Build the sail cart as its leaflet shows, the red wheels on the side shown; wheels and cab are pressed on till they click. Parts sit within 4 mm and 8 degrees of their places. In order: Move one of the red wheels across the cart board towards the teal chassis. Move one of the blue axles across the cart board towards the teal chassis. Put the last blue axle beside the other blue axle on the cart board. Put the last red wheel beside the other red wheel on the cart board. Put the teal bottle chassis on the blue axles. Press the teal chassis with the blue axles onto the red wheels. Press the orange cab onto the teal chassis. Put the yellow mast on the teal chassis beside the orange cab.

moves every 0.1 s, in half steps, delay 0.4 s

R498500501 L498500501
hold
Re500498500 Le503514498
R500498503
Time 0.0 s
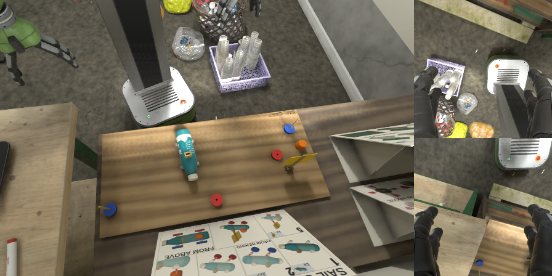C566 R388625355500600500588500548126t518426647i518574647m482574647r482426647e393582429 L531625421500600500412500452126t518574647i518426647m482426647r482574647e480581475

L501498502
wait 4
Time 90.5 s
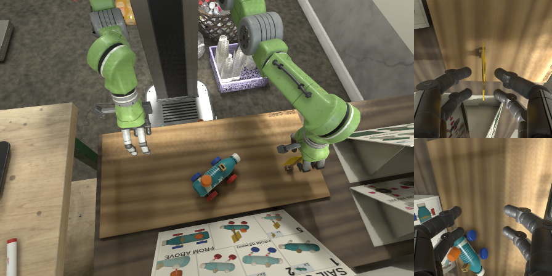C566 R456646308506594466487534593060t518462647i518538646m482538646r482462647e428620395 L579651300526597504483500599028t518521646i518476646m482477647r482524647e539602370

Lt500498500i500504499m500504499r500496499
Lt500494498i500509497m500509497r500491497
Lt500503502i500495503m500495503r500505503
Lt500499502i500499503m500499503r500501503
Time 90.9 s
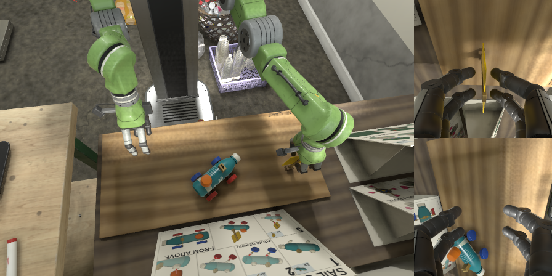C566 R456646308506594466487534593060t518462647i518538646m482538646r482462647e428620395 L581656300526597504483500599019t518517646i518483645m482483646r482517646e539603371

Lm500499503r500501503
Lt500497501i500502501r500498501
Lt500497499i500505498m500505498r500495498
Lt500490496i500514494m500514494r500486494
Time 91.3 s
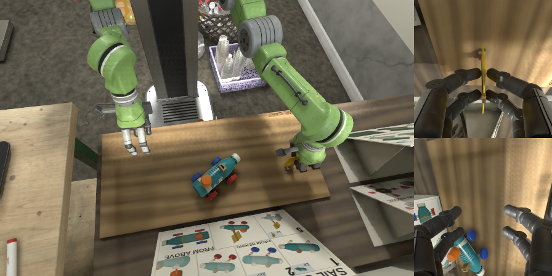C566 R456646308506594467487534593060t518462647i518538646m482538646r482462647e428620395 L581656300526597504483500599008t518513645i518488644m482489644r482511645e539603371

Lt500497500i500503500m500503500r500497500
Lt500500501i500498502m500496502r500504502
Lt500494497i500509496m500510495r500490495
Lt500484491i500523487m500524486r500476486
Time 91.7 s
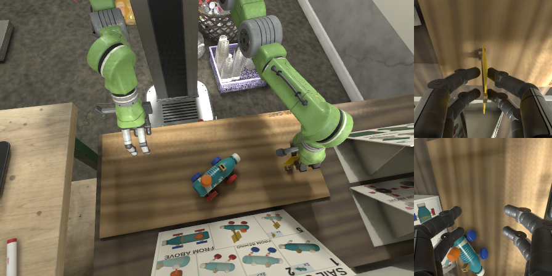C566 R456646308506594466487534593060t518462647i518538646m482538646r482462647e428620395 L581656300526597504483500599004t518510646i518490645m482491646r482509646e539603371

Lt500476485i500534477m500535477r500465477
Li500532479m500532479r500467479
Lt500478487
L498484504502504499500i500531480
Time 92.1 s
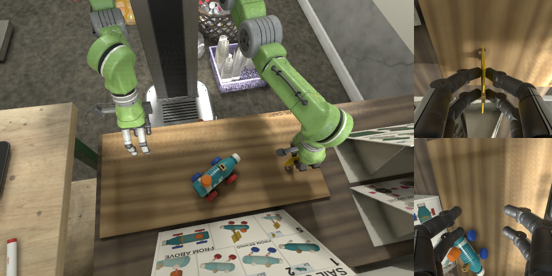C566 R456646308506594466487534593060t518462647i518538646m482538646r482462647e428620395 L581656300526597504483500599000t518507645i518493645m482493645r482507645e539603371

L495466504502512499500
L480448500500522500500
L463438498500530500500
L436442497500532500500
L414452494500534500500
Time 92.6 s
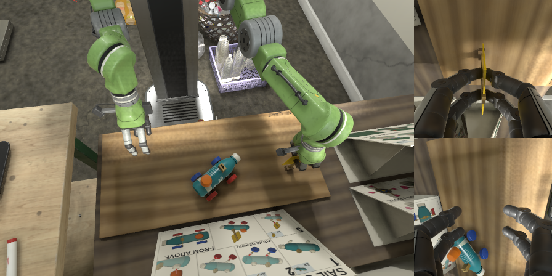C566 R456646308506594467487534593060t518462647i518538646m482538646r482462647e428620395 L581654300526596504486500599000t518506645i518494644m482494644r482506645e539603371

L405458493503536500500
L403458493503538500500
L400460492501538502500
L400460492501536502500
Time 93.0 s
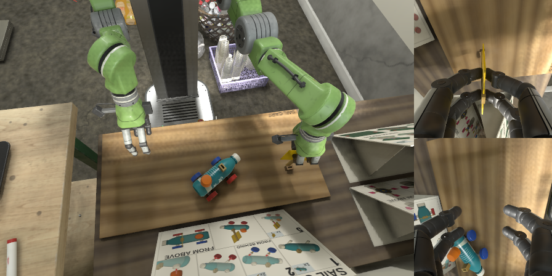C566 R456646308506594467487534593060t518462647i518538646m482538646r482462647e428620395 L570642299527596497508501600000t518506645i518494644m482494644r482506645e532602374

L400458492501536502500
L400460492501538502500
L403462493500538500500
L408466493500536500500
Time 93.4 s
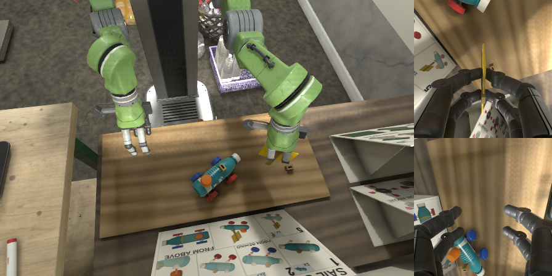C566 R456647308506594467487534593060t518462647i518538646m482538646r482462647e428620395 L549633297525596490536500593000t518506645i518494644m482494644r482506645e523600375

L425488495501534502500
L448512498501532502500
L473526501500524500500
L493528501500514500500
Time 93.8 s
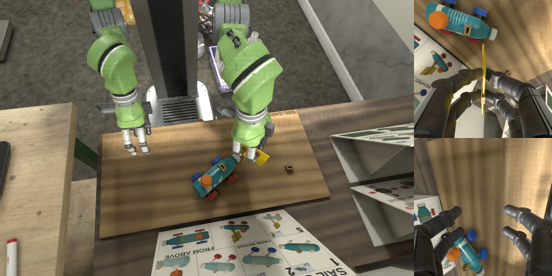C566 R456646308506594467487534593060t518462647i518538646m482538646r482462647e428620395 L528625295522596484561500580000t518506645i518494644m482494644r482506645e515597375

L500518503501508502500
hold
L500500503
hold
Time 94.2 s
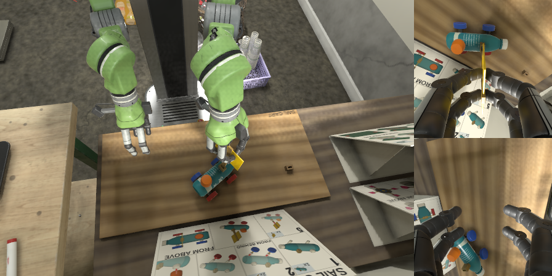C566 R456647308506594467487534593060t518462647i518538646m482538646r482462647e428620395 L518628294518596480576499566000t518506645i518494644m482494644r482506645e512601376

hold
L501502502500498500500
L501506502502496499500
L501510502500494497500
L500512500500496497500
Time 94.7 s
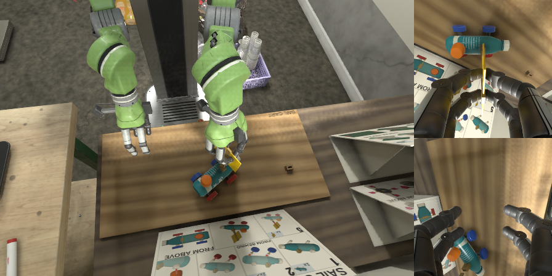C566 R456646308506594466487534593060t518462647i518538646m482538646r482462647e428620395 L518629294517597480577500564000t518506645i518494644m482494644r482506645e513601376

L498510501502498499500
L500506503
L500506503
L500504503
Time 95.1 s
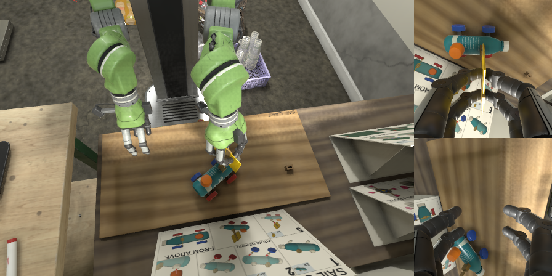C566 R456646308506594467487534593060t518462647i518538646m482538646r482462647e428620395 L518631294519596481575498566000t518506645i518494644m482494644r482506645e512602376

hold
hold
hold
hold
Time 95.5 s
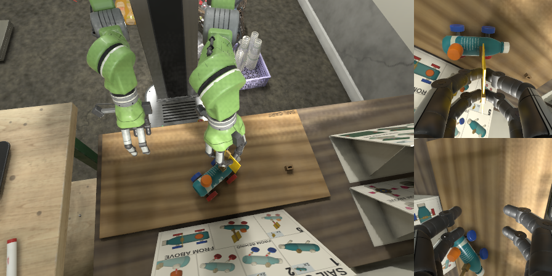C566 R456646308506594467487534593060t518462647i518538646m482538646r482462647e428620395 L518633294519597482575498566000t518506645i518494644m482494644r482506645e512602376

hold
L502500503
hold
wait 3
L500500503
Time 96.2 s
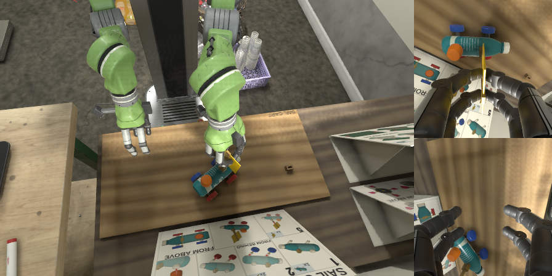C566 R456646308506594467487534593060t518462647i518538646m482538646r482462647e428620395 L518634294519597482575498566000t518506645i518494644m482494644r482506645e512602376

L500504503
L501508502
L501510502
L498510501
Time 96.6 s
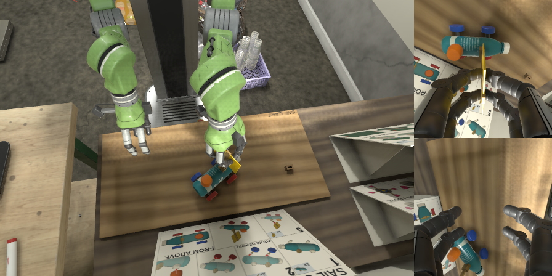C566 R456646308506594467487534593060t518462647i518538646m482538646r482462647e428620395 L518634294519597482575498566000t518506645i518494644m482494644r482506645e512602376

L498506501t500483491i500524486m500524486r500475485
L500502503t500494497i500509496m500509496r500491496
Lt500501500i500499500m500499500r500501500
Lt500501500i500499500r500501500
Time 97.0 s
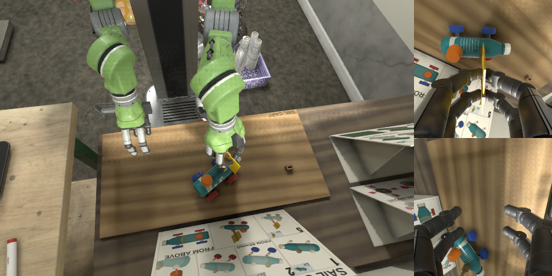C566 R456646308506594467487534593060t518462647i518538646m482538646r482462647e428620395 L518636294519597482575497566000t518506645i518494644m482494644r482506645e512604376

Lt500501500i500499500m500499500r500501500
Lt500502500i500498500m500499500r500501500
Lt500506500i500494500m500494500r500506500
Lt500512501i500487501m500487501r500513501
hold
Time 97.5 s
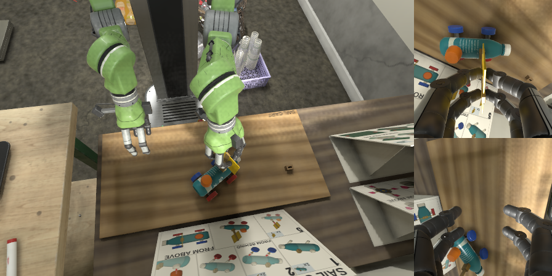C566 R456646308506594467487534593060t518462647i518538646m482538646r482462647e428620395 L518637294519597482575498566000t518508645i518492645m482492645r482508645e512604377

Lt500507501
hold
hold
L500496503t500501500r500501500
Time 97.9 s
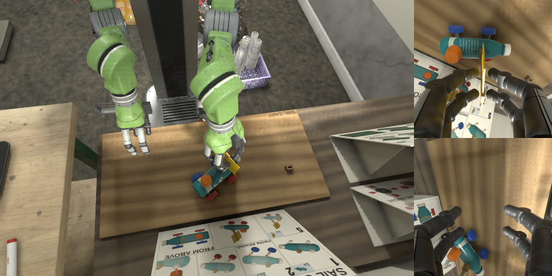C566 R456646308506594467487534593060t518462647i518538646m482538646r482462647e428620395 L518637294519597482575498566021t518519646i518482646m482482646r482518646e512604377

L497482505
L493464508
L487438513
L486418518
Re500502497 L493420521498500501500e498442507
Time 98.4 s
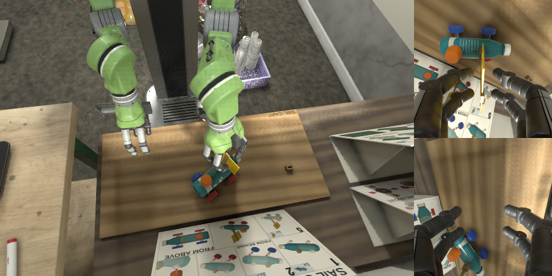C566 R456646308506594467487534593060t518462647i518538646m482538646r482462647e428620395 L518636294519597482575497566027t518522647i518479646m482479646r482522647e512603377

L507438522497500502500t500503500i500496500m500496500r500503500
Re500502497 L537476524495500504500t500509500i500491500m500491500r500509500e522478528
L564514523495502507500t500514500i500486500m500486500r500514500
L581538523493502508500t500513500i500487500m500487500r500513500
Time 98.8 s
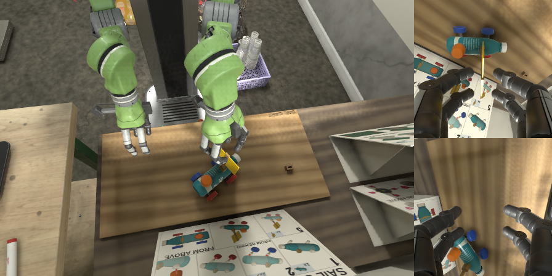C566 R456647308506594467487534593060t518462647i518538646m482538646r482462647e428620395 L515622296519596481575498566027t518522646i518479646m482479646r482522647e511594378

L589548522491502507500
L590550524491500507500
L588550525491500507500
L584548523491502507500
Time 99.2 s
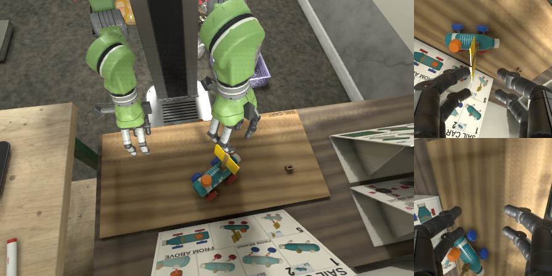C566 R456646308506594467487534593060t518462647i518538646m482538646r482462647e428621395 L525619301515596477575504566048t518533647i518469646m482469646r482532647e518596385

L576544522491502505500
L555530515492500503500
L533518510
L514508504498500501500
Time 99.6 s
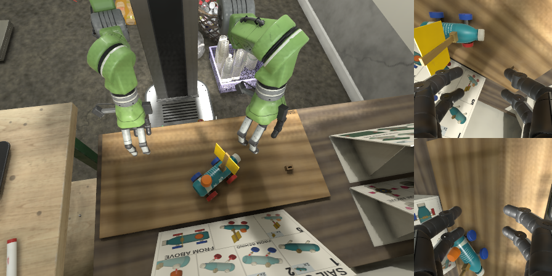C566 R456646308506594467487534593060t518462647i518538646m482538646r482462647e428621395 L544631306509595470575513564059t518538646i518463646m482463646r482537647e526606393

L502500503
hold
hold
hold
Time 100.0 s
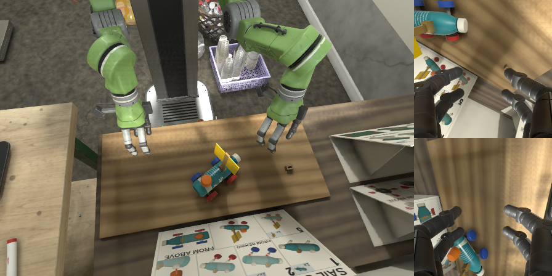C566 R456646308506594466487534593060t518462647i518538646m482538646r482462647e428621395 L555637308506594466575518563059t518538646i518463646m482463646r482537647e529610396

hold
hold
hold
hold
hold
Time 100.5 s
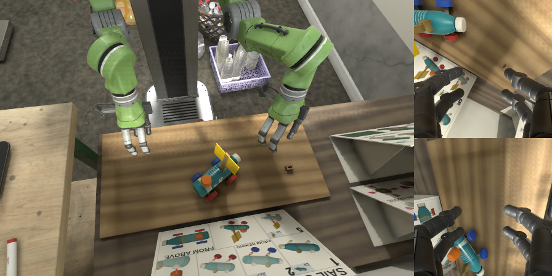C566 R456646308506594466487534593060t518462647i518538646m482538646r482462647e428621395 L555637308506594466575518563059t518538646i518463646m482463646r482537647e529610396

hold
hold
hold
hold
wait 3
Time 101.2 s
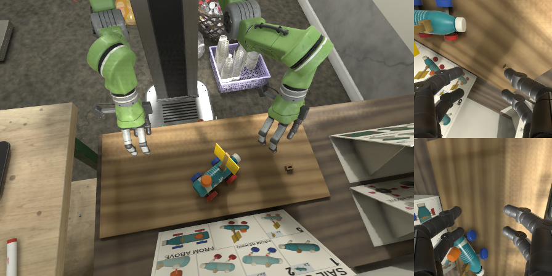C566 R456646308506594467487534593060t518462647i518538646m482538646r482462647e428621395 L555637308506594466575518563059t518538646i518463646m482463646r482537647e529610396

hold
hold
hold
hold
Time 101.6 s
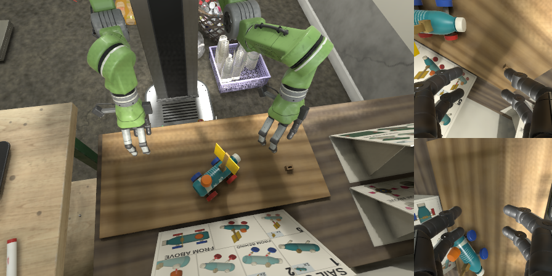C566 R456646308506594467487534593060t518462647i518538646m482538646r482462647e428621395 L555637308506594466575518563059t518538646i518463646m482463646r482537647e529610396

done
